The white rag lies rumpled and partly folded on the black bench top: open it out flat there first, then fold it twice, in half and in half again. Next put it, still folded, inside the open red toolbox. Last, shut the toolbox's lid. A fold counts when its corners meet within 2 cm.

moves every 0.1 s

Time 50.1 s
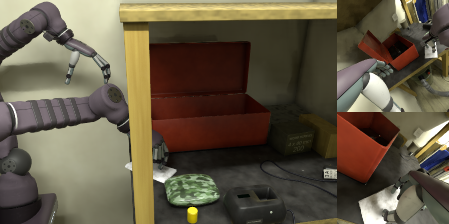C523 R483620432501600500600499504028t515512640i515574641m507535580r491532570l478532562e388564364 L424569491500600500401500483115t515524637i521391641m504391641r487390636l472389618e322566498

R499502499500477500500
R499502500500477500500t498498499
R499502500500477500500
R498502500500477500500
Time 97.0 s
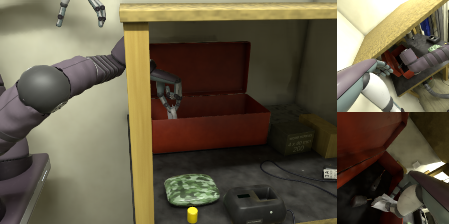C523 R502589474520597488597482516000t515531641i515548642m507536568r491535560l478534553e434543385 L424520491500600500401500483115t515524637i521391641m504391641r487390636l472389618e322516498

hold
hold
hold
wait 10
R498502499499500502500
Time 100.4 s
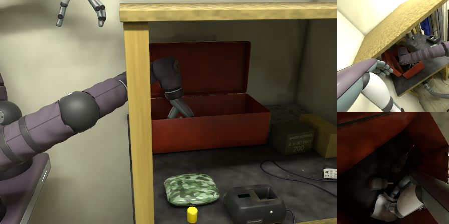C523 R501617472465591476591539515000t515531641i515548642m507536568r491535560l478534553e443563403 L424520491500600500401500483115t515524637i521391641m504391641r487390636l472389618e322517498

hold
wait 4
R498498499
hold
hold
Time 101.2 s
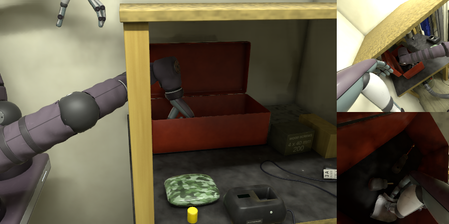C523 R501617472465591476591539515000t515531641i515548642m507536568r491535560l478534553e443563403 L424520491500600500401500483115t515524637i521391641m504391641r487390636l472389618e322517498

hold
R502499499499500500500
R505499499498500500500
R509500499497499500500
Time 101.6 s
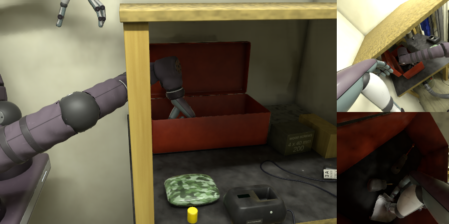C523 R503616472465590475591539515000t515531641i515548642m507536568r491535560l478534553e443564404 L424520491500600500401500483115t515524637i521391641m504391641r487390636l472389618e322517498

R512501499496498499500
R511502498496498499500
R508501498497499499500
R504501498
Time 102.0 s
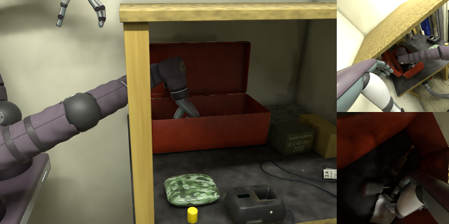C523 R507617472466589470591539515000t515531641i515548642m507536568r491535560l478534553e442567410 L424520491500600500401500483115t515524637i521391641m504391641r487390636l472389618e322517498

hold
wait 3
Rt501508498i501494497m499500502r500499502l500499502
Rt500499498i500504498m499500505r500498506l500498506
Rt500493499i500511499m500497507r500499507l500499507
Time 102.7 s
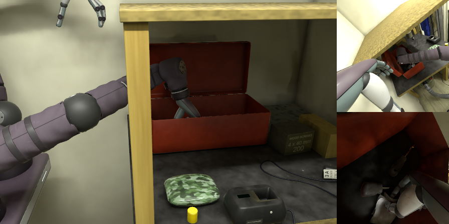C523 R507617472466589470591539515000t515532640i515549642m507536570r491534562l478533555e442567411 L424520491500600500401500483115t515524637i521391641m504391641r487390636l472389618e322517498

Rt500491499i500512499m500499509r500499507l500499506
Ri500510500r500499505l500499504
Ri500504500
Rt501500500m500500502
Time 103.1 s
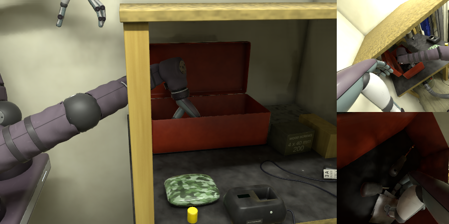C523 R507617472466589470591539515010t515523639i515561641m507535579r491533570l478532562e442567411 L424520491500600500401500483115t515524637i521391641m504391641r487390636l472389618e322517498

Ri500499500
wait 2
R501498499t500498500i500502500
R503497500
R505495500500499499500
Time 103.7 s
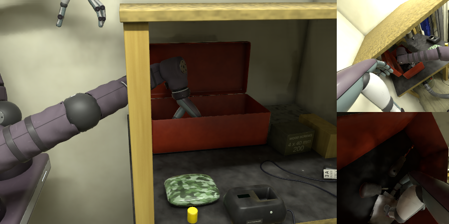C523 R508617472466589470591539515012t515522639i515562641m507535580r491533570l478532562e442567412 L424520491500600500401500483115t515524637i521391641m504391641r487390636l472389618e322517498

R507493501500499498500
R508488502501499495500
R508483503502500492500
R506476502504500488500e502486484
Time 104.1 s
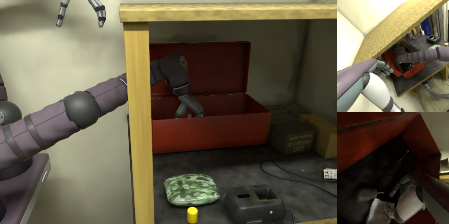C523 R511613473473592471593533516012t515522639i515563641m507535580r491533570l478532562e441567414 L424520491500600500401500483115t515524637i521391641m504391641r487390636l472389618e322517498

R503472502505500485500e501480473
R499468501506500482500e500474465
R496466501507501480500e497471464
R493468501507501481500
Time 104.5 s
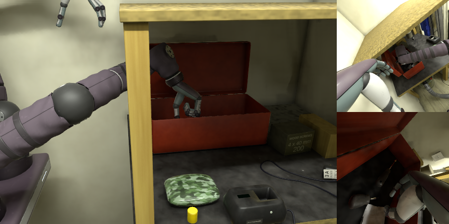C523 R513602474494597478598509517012t515522639i515563641m507535580r491533570l478532562e441558403 L424519491500600500401500483115t515524637i521391641m504391641r487390636l472389618e322516498

R492472500506500483500
R493479500504500488500
R495485500503500492500
R497492499
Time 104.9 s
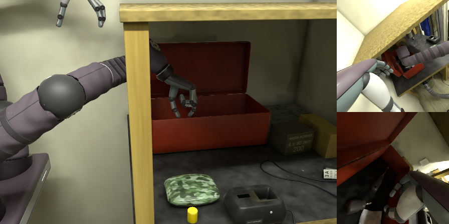C523 R511595475509598484598494517012t515522639i515563641m507535580r491533570l478532562e438551395 L424520491500600500401500483115t515524637i521391641m504391641r487390636l472389618e322516498

R499496499501500498500
hold
hold
hold
R500502499498500500500
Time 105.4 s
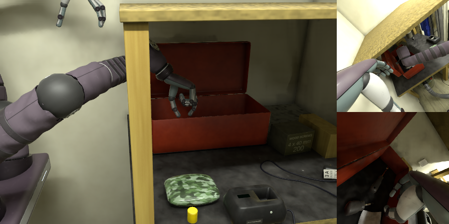C523 R512594475510598484598493517012t515522639i515563641m507535580r491533570l478532562e438550394 L424520491500600500401500484115t515524637i521391641m504391641r487390636l472389618e322516498

R501505498496500501500
R503511498493499501500
R505515498490499501500
R506521498487498501500
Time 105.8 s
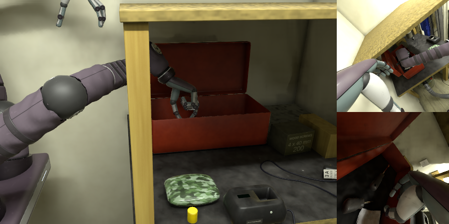C523 R513599474509596475598496518012t515522639i515563641m507535580r491533570l478532562e439552398 L424519491500600500401500483115t515524637i521391641m504391641r487390636l472389618e322516498

R507524498485497501500
R507525497484497500500
R506523497485496499500e504517518
R504521496487496498500
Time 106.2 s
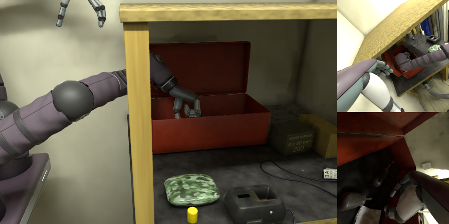C523 R516607473510590457597500523012t515522639i515563641m507535580r491533570l478532562e440557406 L424520491500600500401500483115t515524637i521391641m504391641r487390636l472389618e322516498

R503518496489496498500
R502513497492497498500
R501508498495498498500
R500504499497499499500
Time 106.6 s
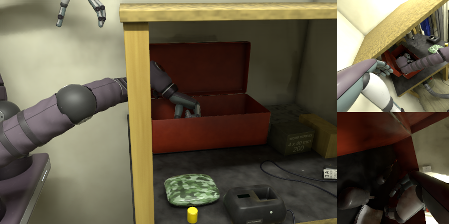C523 R517612472514585449596500526012t515522639i515563641m507535580r491533570l478532562e440560408 L424520491500600500401500483115t515524637i521391641m504391641r487390636l472389618e322516498

hold
hold
hold
R498498498501500502500t500494500i500506500
R497497498502500505500t500486500i500514500
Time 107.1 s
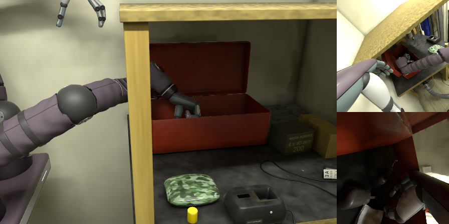C523 R517612472513585448596501527014t515521639i515564641m507535580r491533570l478532562e440561409 L424520491500600500401500483115t515524637i521391641m504391641r487390636l472389618e322516498

R495495497502500509500
R493495496503501513500
R491493496504502517500
R490493495504502520500
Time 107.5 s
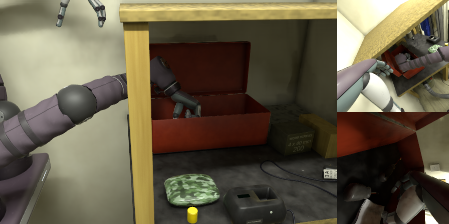C523 R514611471500587451596514526033t515508639i515577641m507535580r491533570l478532562e440561410 L424520491500600500401500483115t515524637i521391641m504391641r487390636l472389618e322516498

R489493495504502521500
R489495495504502520500
R490500496503501516500
R492504496503501512500
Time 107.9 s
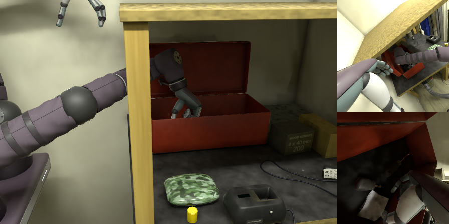C523 R510609470477587456590536525033t515508639i515577641m507535580r491533570l478532562e439564415 L424520491500600500401500483115t515524637i521391641m504391641r487390636l472389618e322516498

R494508496501501507500
R496509497501501504500
R496509498
R498507498
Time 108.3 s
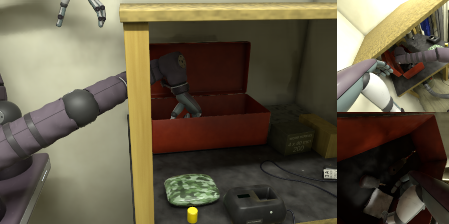C523 R508613469471585457587542525033t515508639i515577641m507535580r491533570l478532562e440566415 L424520491500600500401500483115t515524637i521391641m504391641r487390636l472389618e322516498

hold
hold
hold
hold
R498500499
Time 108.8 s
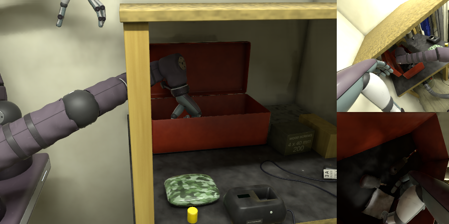C523 R508614469471585457587542525033t515508639i515577641m507535580r491533570l478532562e440566415 L424520491500600500401500483115t515524637i521391641m504391641r487390636l472389618e322516498

R498501499
R499502499
R499502499
R499502499e503505498
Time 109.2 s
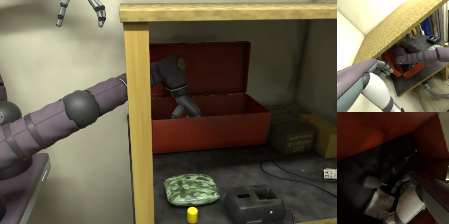C523 R508615469471585457587542525033t515508639i515577641m507535580r491533570l478532562e441566414 L424520491500600500401500483115t515524637i521391641m504391641r487390636l472389618e322516498

R499502498e503504498
R499503498
hold
R499502499
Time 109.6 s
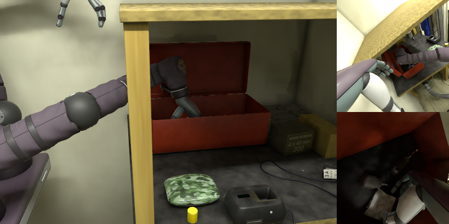C523 R508616469471585457587542525033t515508639i515577641m507535580r491533570l478532562e441567414 L424520491500600500401500483115t515524637i521391641m504391641r487390636l472389618e322516498

R499502499
R499502499
R499499499
hold
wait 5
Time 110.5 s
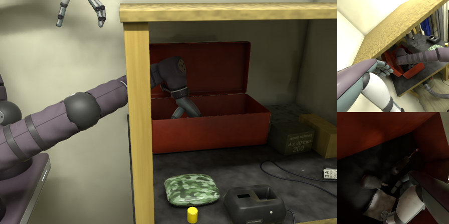C523 R508616469471585457587542525033t515508639i515576641m507535580r491533570l478532562e441567414 L424520491500600500401500483115t515524637i521391641m504391641r487390636l472389618e322516498

R497499498
R495499498i500501500
R493499497
R491499496
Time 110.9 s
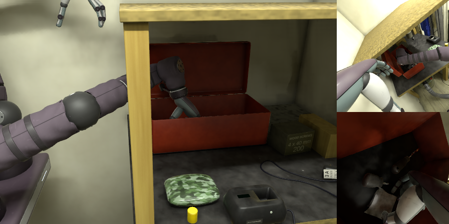C523 R506616469471585457587542525033t515508639i515577640m507535580r491533570l478532562e442566412 L424520491500600500401500483115t515524637i521391641m504391641r487390636l472389618e322516498

R490499496
R490499496
R492499497
R494499497
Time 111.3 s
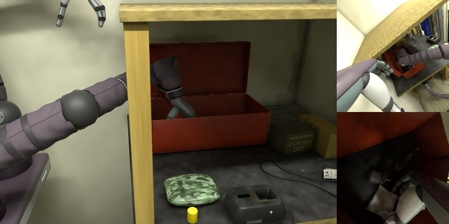C523 R503616468471585457587542525033t515508639i515577640m507535580r491533570l478532562e442564408 L424520491500600500401500483115t515524637i521391641m504391641r487390636l472389618e322516498

R496499498
hold
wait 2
R501498499
R502496500500500499500i500499500
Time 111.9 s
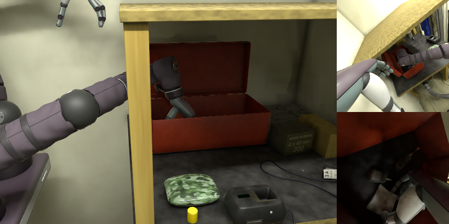C523 R503616468471585457587542525033t515508639i515577641m507535580r491533570l478532562e442563407 L424520491500600500401500483115t515524637i521391641m504391641r487390636l472389618e322516498

R504492501502501497500
R506488502504502494500
R507482503506503491500
R506477504508504487500
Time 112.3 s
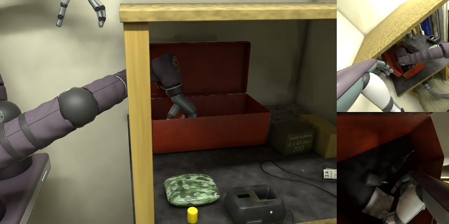C523 R505612469475589461590536524033t515508639i515576641m507535580r491533570l478532562e441561406 L424520491500600500401500483115t515524637i521391641m504391641r487390636l472389618e322516498

R505472505510505484500
R504470505510506482500e495480476
R503469505511505482500
R501468505511505481500
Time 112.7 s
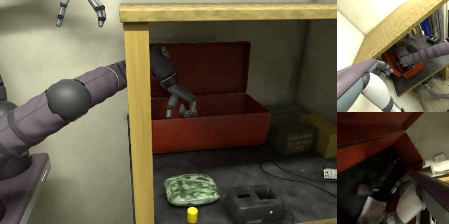C523 R508603472493596473597513521033t515508639i515576641m507535580r491533570l478532562e440554398 L424519491500600500401500483115t515524637i521391641m504391641r487390636l472389618e322516498

R499466504510504480500
R497465503510503480500
R495463500509501480500e488479476
R492462497508500480500
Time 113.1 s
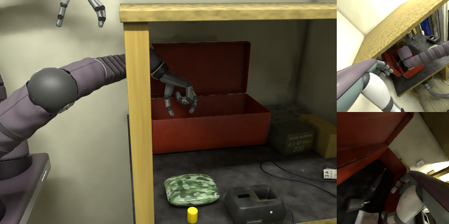C523 R509590474517598486598486517033t515508639i515576641m507535580r491533570l478532562e435545390 L424520491500600500401500483115t515524637i521391641m504391641r487390636l472389618e322516498

R487464491507500482500
R483467483507499485500
R479474472506499490500
R475479461505499495500
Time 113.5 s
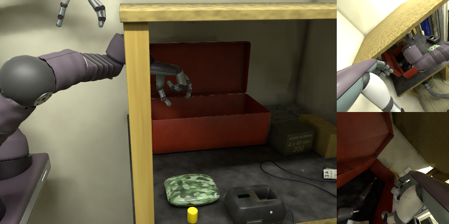C523 R505578469536593494592465516033t515508639i515576641m507535580r491533570l478532562e428536378 L424520491500600500401500484115t515524637i521391641m504391641r487390636l472389618e322516498

R471485452504499499500e463475450
R468488446503499501500e453474450
R466492444502499503500e442472454
R465493445502499504500
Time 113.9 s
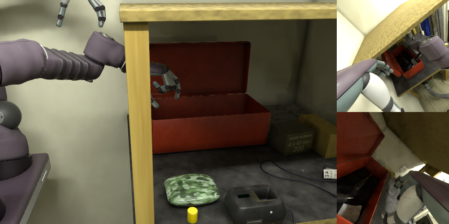C523 R494574451537593499592464516033t515508639i515576641m507535580r491533570l478532562e412526359 L424520490500600500401500484115t515524637i521391641m504391641r487390636l472389618e322516498

R466495452501499505500
R468496459501500505500
R469498464500500506500
R468499464500500507500e410477529
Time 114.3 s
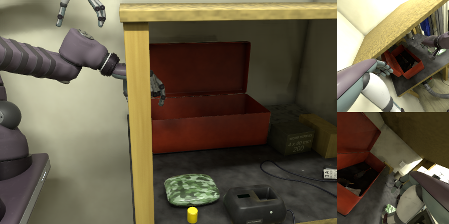C523 R483573435531595501594469516033t515508639i515576641m507535580r491533570l478532562e382515356 L424519490500600500401500483115t515524637i521391641m504391641r487390636l472389618e322516498

R466498463500500507500e416485531
R462497461501500507500e425495521
R459496457501500508500
R459498458501499508500
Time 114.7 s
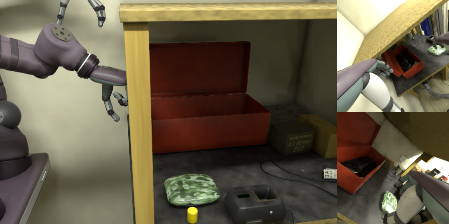C523 R469572421523597502596477516033t515508639i515576641m507535580r491533570l478532562e353512364 L424519491500600500401500483115t515524637i521391641m504391641r487390636l472389618e322516498

R463499461501499508500
R471500470500500507500
R479500478500500506500
R488500487
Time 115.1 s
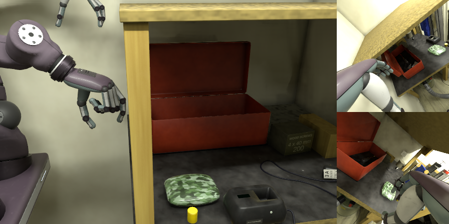C523 R457572409516599503597484516033t515508639i515576641m507535580r491533570l478532562e340516361 L424519490500600500401500484115t515524637i521391641m504391641r487390636l472389618e322516498

hold
hold
hold
hold
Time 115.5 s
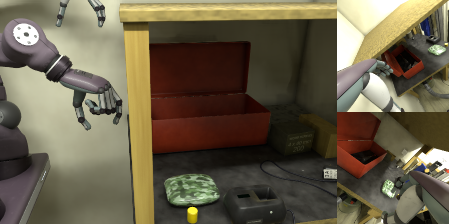C523 R456572407514599503598486517033t515508639i515576641m507535580r491533570l478532562e339516360 L424519490500600500401500483115t515524637i521391641m504391641r487390636l472389618e322516498

hold
R500500500
R501501500
hold
hold
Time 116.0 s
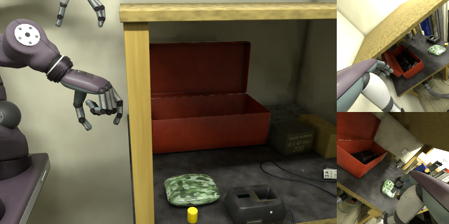C523 R456572407514599503598486517033t515508639i515576641m507535580r491533570l478532562e340516360 L424519490500600500401500483115t515524637i521391641m504391641r487390636l472389618e322516498

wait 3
Le502502506
hold
Lt500499500i500501500m500501500r500501500l500501500e503502511
L501501500500499499500t500489502i500512500m500512500r500512500l501510503
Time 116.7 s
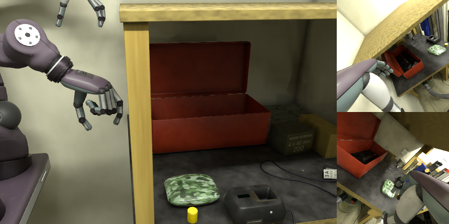C523 R456572407514599503598486517033t515508639i515576641m507535580r491533570l478532562e340516360 L424519490500600500401500483115t515524637i521391641m504391640r487390636l472389618e323517500

L502503501501498498500
L505507503501495495500t500490502i500512500m500512500r500512500l500508501
L508511505502492492500t500495500i500505500m500505500r500505500l500505500
L510515507502489489500t500494501i500502500m500501500
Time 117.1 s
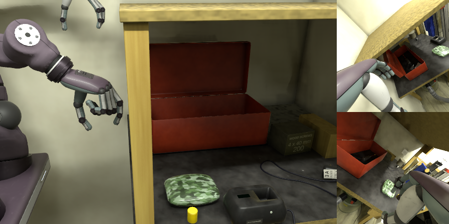C523 R456572407514599503598486517033t515508639i515576641m507535580r491533570l478532562e340516360 L426522492505600502403505478093t515512640i521405641m504405641r488404636l473401621e320518501

L513519509503486487500t500487501i500505500m500502500
L515521509503484486500t500501500i500501500m500501500
L516522509504484485500t500504499m500501500
L516522509504485485500t500507499i500498500e482505485
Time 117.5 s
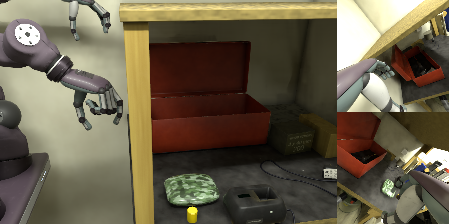C523 R456572408514599503598486517033t515508639i515576641m507535580r491533570l478532562e340516360 L431528495519598507409520463085t515506640i521408641m504406641r488405636l473402621e313519496

L515522509504485485500
L516522509503485485500i500499500
L516522509503484485500
L516523509503484485500
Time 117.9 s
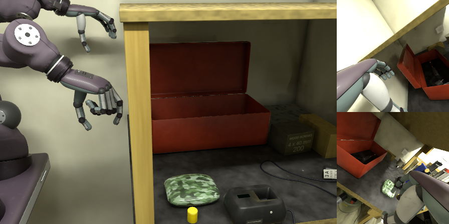C523 R456572408514599503598486517033t515508639i515576641m507535580r491533570l478532562e340516360 L438537499536592518426540446090t515511640i521406641m504406641r488405636l473402621e308520488

L516523509504484485500
L517523509504485485500
L517523508503485485500
L519523508503486485500
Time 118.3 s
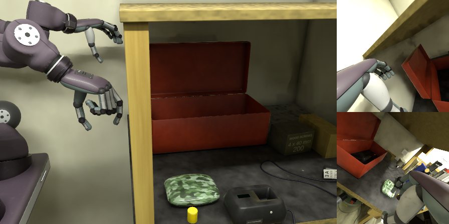C523 R456572407514599503598486517033t515508639i515576641m507535580r491533570l478532562e340516360 L444544503546584529443553437090t515511640i521406641m504406641r488405636l473402621e310519476

L521521509503487486500
L526518510502489489500
L531514510501492492500
L534510510500495495500
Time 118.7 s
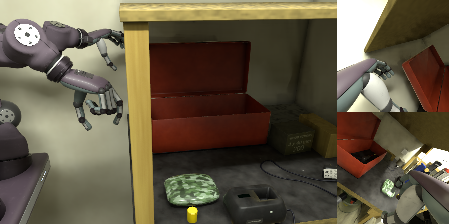C523 R456572407514599503598486516033t515508639i515576641m507535580r491533570l478532562e340516360 L454551507553574541464563431090t515511640i521406641m504406641r488405636l473402621e321514472

L534505509500498497500
L528502508
L521501506
L512500503
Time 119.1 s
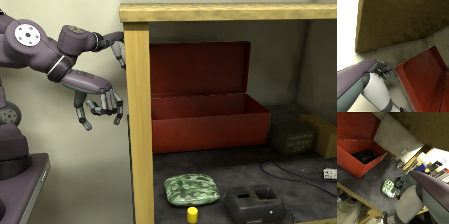C523 R456572407514599503598486517033t515508639i515576641m507535580r491533570l478532562e340516360 L465553510554573542467564431090t515511640i521406641m504406641r488405636l473402621e334511480

hold
hold
hold
hold
L500500500
